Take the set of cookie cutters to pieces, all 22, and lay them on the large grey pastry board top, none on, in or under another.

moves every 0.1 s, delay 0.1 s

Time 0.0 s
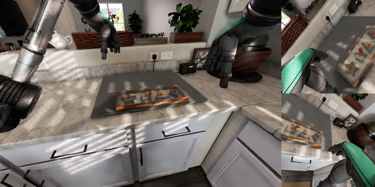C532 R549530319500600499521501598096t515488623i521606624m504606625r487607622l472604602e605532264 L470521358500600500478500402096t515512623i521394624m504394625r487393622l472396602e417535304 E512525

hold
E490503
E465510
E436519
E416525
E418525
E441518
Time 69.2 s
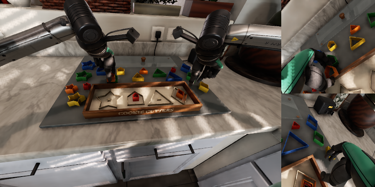C542 R555561336500600501576499565035t515523624i523573625m506572625r490540566l479539559e615514281 L468560343500600499510499400027t515474624i524431625m506432625r490458557l478458551e407536276 E489531

R471503487t500503500i500498500m500499500 L463503528501498500500e470500474
R478507491t500499500i500499500 L472512521
R485510494 L481521515500499500500
R493508498 L490519509
Rm500501500 L497509506
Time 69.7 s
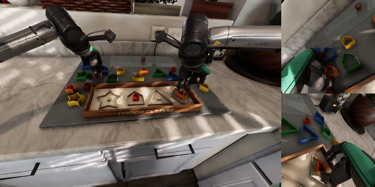C542 R544563331500600500576500566034t515522624i523572625m506571625r490540566l479539560e609511286 L455565351500600499512499401027t515474624i524431625m506432625r490458556l478458551e403538273 E489531

R501502503
hold
hold
hold
R501510503e487487506 L501510503
R502518504499499500500 L501518503
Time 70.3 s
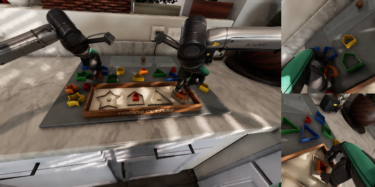C542 R544564331500600500575500566035t515522624i523572625m506572625r490540566l479539560e609511286 L455565352500600500512500401027t515474624i524431625m506432625r490458556l478458551e403538273 E489531

R502520503 L501520503500500500500
R501516503500499501500t500502500i500498500m500498500 L501514503
R501510502t500508500i500492500m500492500 L501509502
R501505502t500511500i500489500m500488500 L501506502t501491498i499505499m500504499
Rt500501500i500499500m500500499 Lt500497500i500502500m500501500
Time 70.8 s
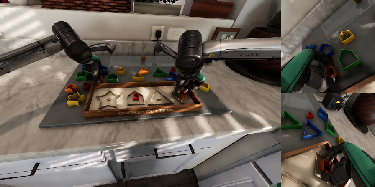C542 R545570331500600500575500567028t515525624i524568625m506568625r490540566l479539560e610512287 L455572351500600500512500401027t515474624i524431625m506432625r490458556l478458551e402541272 E489531

Rt500504498i500501499m500502499r500500498l500500498 L500503503t500501500i500499500m500499500
R500501503t501510497i499499498m500500498r500500497 L500502503t500501500i500499500
R500498503t501512497i499496499m500496499l501500497 Lt500502500i500498500m500498500
R501492503t501512497i499494499m500495499r500500497l501501497 L501501503t500502500i500498500m500497500
R502487502m500495499r500500497 L501498503t500504500i500496500m500495500
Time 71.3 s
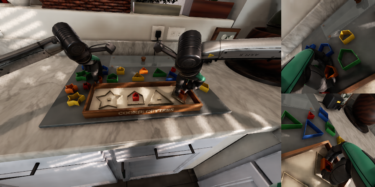C542 R544570331500600500575500567025t515528624i523567625m506567624r490540564l479539558e609512287 L455572351500600500512500401031t515476624i524429625m506430625r490458556l478458551e402541272 E489531

R502484502t501512497i500493498m500495498r500500497l501500498 L502490503m500497500r500500501l500500501
R502483502m500494498r500500497l500500498 L503482502t500503500i500498500m500498500r500500503
R506487502l500500498 L509476498r500501503l501502505
R512491501r500501497l500500498 L518475492500501500500r500502507l500501503
R520495500 L533483483500503500500e489489490
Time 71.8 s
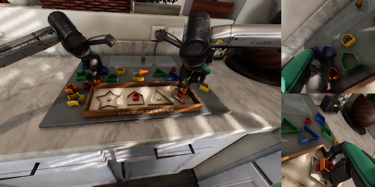C542 R546562331500600500575500567024t515528624i524566625m507566624r490540560l479540554e611510285 L456565351500600500512500401039t515480624i524426625m506426625r490458559l478459553e403538273 E489531

R527498500500501500500i499494499l500501498 L543492477500503500500t500497500i500503500m500502500r500501506l500501505
R530500499r499501498 L548499473499503500500t500495500i500505500m500504500
R531501500 L548501473499504500500m500504500
R530502500 L548501473499504500500t500498500i500501500m500501500l501500501
R530502500r500502499l500501499 L547502473499503500500t501494499i499503500m500503500r500500498l501500499
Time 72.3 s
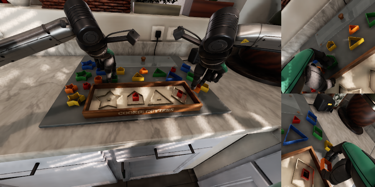C542 R558560330500600500575500566024t515528624i524567625m507566624r490542556l478541551e619517276 L475560338500600500507500400032t515476624i524430625m506429625r490460566l478461560e409535278 E489531

R528501500 L545502475499503500500t500499500i500501500m500501500r500499500l501500500e502495501
R525503500 L540502479499503499500t501494499i499504499m500503499r500500499l500500499
R519513501500501500500 L531505484t500503500i500499500m501500500r500500501l500500501
R513522502 L521510490499502500500i500499500
R506518502 L511509496500501500500m500499501
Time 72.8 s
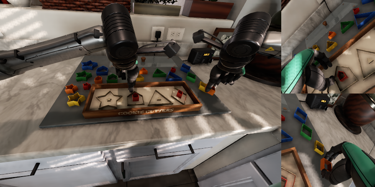C542 R572563329500600500576500566024t515528624i524567625m507566624r490543556l478542551e627527267 L497561324500600500502500400026t515473624i523432625m506431625r490460566l479461559e421534285 E489531

R502509502
hold
hold
L502501503
Lt500500501
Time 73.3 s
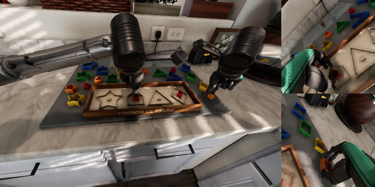C542 R573566329500600500576500565024t515528624i524567625m507566624r490543556l478542551e628528266 L498563323500600500501500400030t515476624i524431625m506431625r490460566l479461560e422535285 E489531

R501506503 L502502503499497500500
R500514503 L502503502499492500500
R500519503 L503504502500489500500
R501517502 L504505502500489499500e489496495
R501512502e495490508 L503507502500491500500e484491493
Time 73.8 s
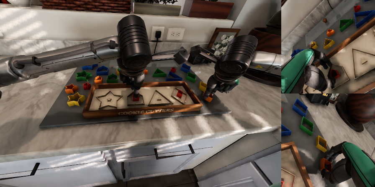C542 R573571329500600500576500565024t515528624i524567625m507566624r490543556l478542551e628529266 L499564323500600500512500401030t515476625i524431625m506431625r490460566l479461560e424534286 E489531

R500508502 L502511502e480491491
Rt501506499i500497499m500497499 L502513502e478496490
Rt500501500i500501500m500500501 L502515502
R501502502499500501500t500499500m500501500 L502513503t500493500i500505500m500506500
R501502503t500499500i500502500m500502500 Lt500488500i500511500m500511500
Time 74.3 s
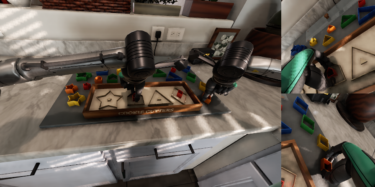C542 R573573329500600500576500565026t515527624i524568625m507567625r490543556l478542551e628529266 L499569323500600500518500402028t515475625i524432625m506432625r490460566l479461560e425533286 E489531

R501501503t500498500i500502500m500502499 L501504503t500491500i500509500m500509500
R500500502t500497500i500503500m500503500 Lt500495498i500500499m500500499r500500499l500500499
R500494502 L501501503t501489496i499501498m500501497r500500497l500500497
R500486502t500497500i500502500m500502500r500498504l500498504 L502499503t502485495i499503498m500504497l501500497
R501483503i500502500m500502500l500499503 L502494503r500500497
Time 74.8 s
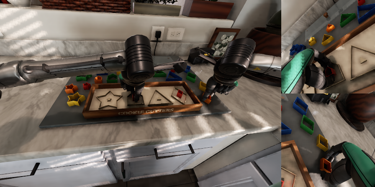C542 R572570329500600500576500565033t515523624i524571625m507571625r490543556l478541551e628529266 L499570323500600500518500402019t515469624i524436625m506436625r490460564l479461558e425533286 E489531

R501489503t500498500r500498507l501498506 L501489503t502486496i499506499m500506498r500500497l501499497
R501495503m500501501r500500504l501499503 L501485503
R500496502r500500504l500500502 L502483503i499507498r500500497
R500496502t500504500i500496500m500496500r500499504l500500504 L502485507t501488496r500500497l500500498
R500496502t500503500i500498500m499499500r500499503l500500503 L500488515
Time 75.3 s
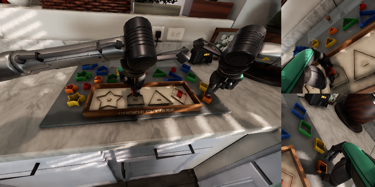C542 R573565329500600500576500565035t515522624i524572625m507572625r490541564l478540557e628527266 L499562323500600500518500402018t516468624i524436625m506436625r490460560l479460554e426530286 E489531

R501497502t500501500m500498500 L497493527499501499500r500499497l500500498
R501496503t500500501i500499500m500499500 L495496540e481497492
R500496503t500505499i499497499m500496499r500500499l501500499 L494499548500501500500e483497493
R500496503t500499500i499500500m500499500r500500501l501500500 L494500550500502500500r499499499l500499499e485499494
R496497503t500505499i500497500m500497500r500500499 L494501550e487501495
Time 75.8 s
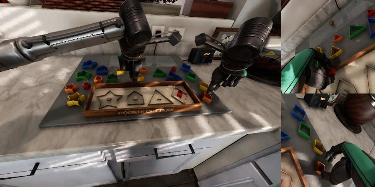C542 R573562328500600500576500565027t515527624i523568625m506568625r490540565l479539559e627527266 L496559341500600499516499401018t516469624i524436625m506436625r490459557l479460552e428528287 E489531

R487499503t500499501i501500501m500500501r500500501 L494501551501502500500e489501496
R473499504t500502500m500499500 L494502551501502500500r500499499l500499499e491500497
R459499506500499500500t500498500m500501500e468457537 L493502552e493500498
R452500507t500499500e460454540 L494502550501501499500e496499499
R454501507e456458538 L495501547501502499500
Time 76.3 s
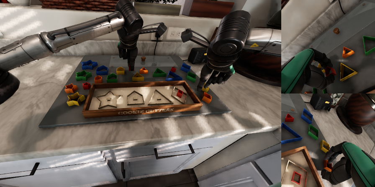C542 R560561330500600500575500566027t515526624i524568626m506567625r490540566l479539559e622519273 L492559363500600499514499401018t516469624i524436625m506436625r490458556l478458551e435529289 E489531

R462504505499499501500 L497507540
R473508504 L499518532501501500500
R484509504 L501522522
R494507504 L502514513
hold
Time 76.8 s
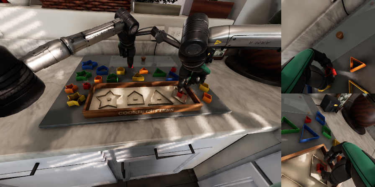C542 R545563331500600499575500567028t515526624i524568626m506568625r490540566l479539559e610510285 L491565376500600499512499401018t516469624i524436625m506436625r490458556l478458551e445531290 E489531

R501501502 L502501505
L502502505
hold
hold
R502501503 L501503505
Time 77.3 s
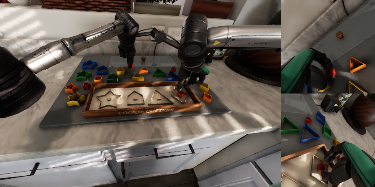C542 R544563331500600499575500567028t515526624i524568626m506568625r490540566l479539559e609510286 L490565377500600500512500401018t516469624i524436625m506436625r490458556l478458551e445531291 E489531

hold
hold
hold
R499510503500497501500 L502510505
R499518503500495501500 L502518505
R499520502500496500500 L502520505
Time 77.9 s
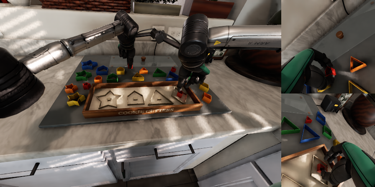C542 R545564331500600500574500568028t515526624i524568626m506568625r490540566l479539559e610510286 L490566377500600500512500401018t516469624i524436625m506436625r490458556l478458551e444532291 E489531

R500516502t500502500i500496500m500497500 L502514505
R500510502t500504500i500494500m500495500 L502509505
R501506502t500504500i500494500 L502506505t500491498i499505499m500505499r500499500
Rt500504500i500494500m500495500 Lt500497499i500502499m500502499
R501501503t500499500i500494500m500495500 L502502505t500501500i500499500m500499500r500501500
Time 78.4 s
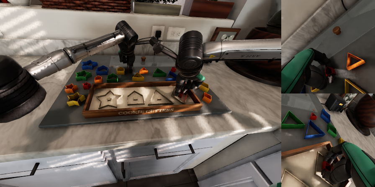C542 R544570331500600500571500570020t515529624i524563626m506563625r490540566l479539559e610513286 L490572376501600500512500401018t515469624i524436625m506436625r490457556l478458551e443535291 E489531

R501500503i499498499m500495500 Lt500501500i500498500m500498500r500501500
R501497503m500495500 Lt500501500i500498500m500498500
R501492502m500495500 L502500505t500502500i500497500m500497500
R501487502t500505499i500497499m500499499 L502497505t500503500i500496500m500496500
R500484502t500511498i500494499m499497498r500500498l500500499 L502490505t500503500i500497500m500497500
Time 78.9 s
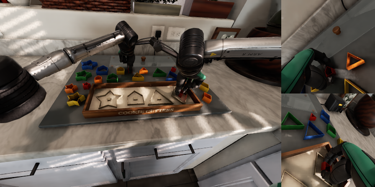C542 R544568331500600500571500570018t515526625i523560625m507558626r490540566l479539559e610512286 L490572376500600500512500401024t515472624i524433625m506433625r490458556l478458551e443535291 E489531

R500484502t501516496i499492498m499495497r500500497l500500497 L501482504t500503500r500502503l500501501
R501489502t501516496m499494497e487481503 L495476499t500508500i500494500m500494500r500501506l501502505
R501495502i498492498m500493497r500500497 L487476491t500513500i499489500m500488500r500501505l500502504
R500498502t502515496r500500497l501501498 L477483479t500517500i499484500m500484500r500500503l501501506e434491483
R499499503l501501498 L468492470t500516500i500485500m500485500r500500502l500501504e425496477
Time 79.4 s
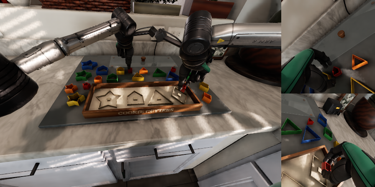C542 R544562331500600500571500570016t514528624i524559625m506558625r490540563l479539556e610510285 L487562374500600500512500401040t515480624i524425625m506425625r490460561l479460555e439531290 E489531

R496499507r500500497l501501498 L463492466r500500502l501501504e424498471
R492499513l500500498 L463487465i500496500r500500502l500500502e429499466
R486499520500501501500r500500497l500500498 L463484465r500500502e435497463
R480498526500502501500 L463483465r500500502e439496459
R477500529500502500500i499492497r500501498l500501498 L463482465r500500502
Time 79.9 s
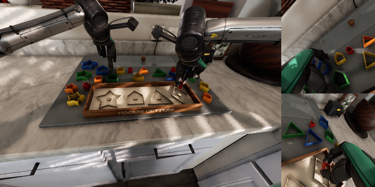C542 R541560335500600500572500570015t515528624i523559626m506558625r490540559l479540553e606508287 L469555356500600501512501401070t515496624i524411625m506411625r490460564l479461559e414529281 E489531

R477501529500502500500 L463481465
R477501529500502500500 L463480465
R478501529500502501500r499501499l500501499 L464481466
R479502527 L467483468
R482504524501501501500 L470485472
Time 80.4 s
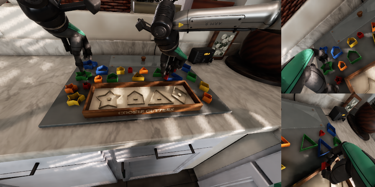C542 R529560349500600499574500567015t514528624i524558625m507558625r490541557l479542551e591505297 L450545337500600501512501401070t515496624i524411625m506411625r490460566l478461559e396527265 E489531

R486513519501501500500r500502499 L477488479
R491522514 L485492486e477500460
R496519509500501500500 L493497495e482500467
hold
hold
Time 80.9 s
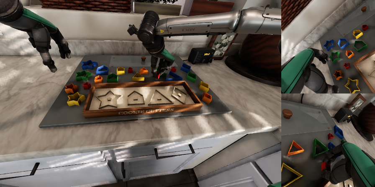C542 R522566357500600500576500565015t514528624i524558625m507558625r490543556l478542551e582508302 L439539326500600501512500401070t515496624i524411625m506411625r490460566l478461559e389527255 E489531

hold
hold
hold
R500502501 L501500503
L501499503
hold
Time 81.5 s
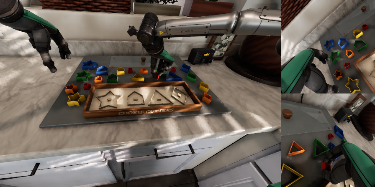C542 R522566357500600500576500565015t514528624i524558625m507558625r490543556l478542551e582508302 L439539327500600500512500401070t515496624i524411625m506411625r490460566l478461559e389527255 E489531

hold
hold
R500510502
R500518502
R501519502
R501514502t503515496i499491497
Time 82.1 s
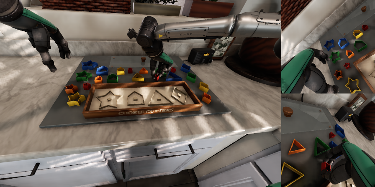C542 R522570357500600500576500565015t514528624i524558625m507558625r490543556l478542551e582510303 L439539327500600500512500401070t515496624i524411625m506411625r490460566l478461559e389527255 E489531

R501509502 L500501503
R500507502t503512497i499494498m499495498
R500504502t500504499i499498499m500498499
R500502502t499500500i499501500m500501500
Rt499499500i500501500m500502500
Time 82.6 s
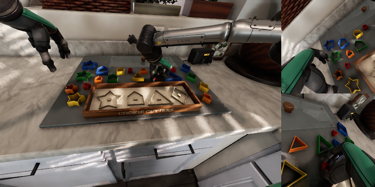C542 R522573357500600500576500566016t515528624i524559625m506558625r490543556l478542551e581511303 L439539327500600500512500401070t515496624i524411625m506411625r490460566l478461559e389527255 E489531

R501501502t500498500i500502500m500502500
R501500502t500498500i500503500m500502500
R500498502t500495500i500507500m500507500r500499501l500499501
R500491502t500497500i500508500m500508500r500499502
R501482501500499501500t501501500i500504500m500504500r500498506l501498505
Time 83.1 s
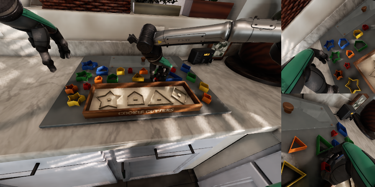C542 R522572357500600500576500565023t514524625i524563625m506562625r490543556l478542551e582510303 L439539327500600500512500401070t515496624i524411625m506411625r490460566l478461559e389527255 E489531

R509476499500497501500t501497500i500506500m500506500r500499504l500499503
R518475497500493500500t501492500i500510500m500510500r500497504l501498506
R530482495500489500500t500485500i500515500m500515500r500499505e523484482
R539489492499485500500t500483500i500517500m500517500l501499504
R544489490499483500500t500488500i500513500m500513500
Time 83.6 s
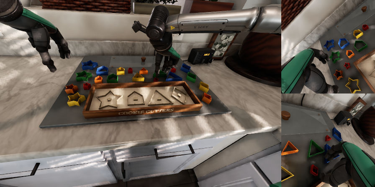C542 R531561355500600500567500574051t515513625i524579626m506579626r490540564l479539558e596507295 L439539327500600500512500401070t515496624i524411625m506411625r490460566l478461559e389527255 E489531

R545482490500482500500i500507500
R544478490500483500500r500500501
R544478490499483500500
R544478490499483500500
R544479491499482500500
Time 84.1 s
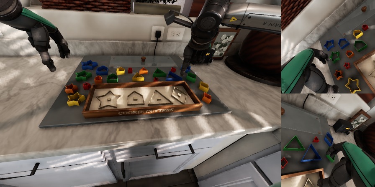C542 R553550348500600500542500591071t515504625i524589626m507589626r490540566l479539559e619515277 L439539327500600500512500401070t515496624i524411625m506411625r490460566l478461559e389527255 E489531

R540480492500483500500
R536482493500486499500
R527486495500489499500
R519491497499492500500
R510496500
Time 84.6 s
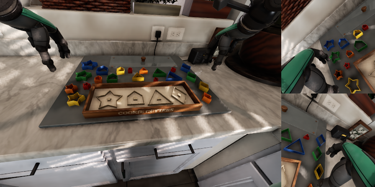C542 R571541344500600500518500598071t515504625i524589626m507589626r490540566l479539559e628525265 L439539327500600500512500401070t515496624i524411625m506411625r490460566l478461559e389527255 E489531

hold
hold
hold
hold
hold
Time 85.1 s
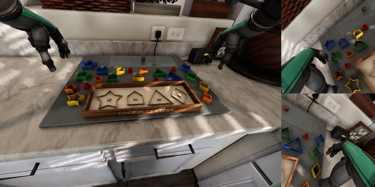C542 R573540343500600500516500599071t515504625i524589626m507589626r490540566l479539559e628526264 L439539327500600500512500401070t515496624i524411625m506411625r490460566l478461559e389527255 E489531

hold
hold
hold
hold
hold
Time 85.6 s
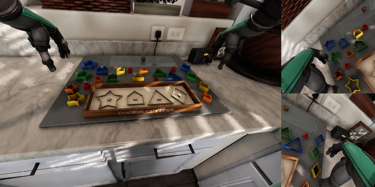C542 R573540343500600500516500599071t515504625i524589626m507589626r490540566l479539559e628526264 L439539327500600500512500401070t515496624i524411625m506411625r490460566l478461559e389527255 E489531

done
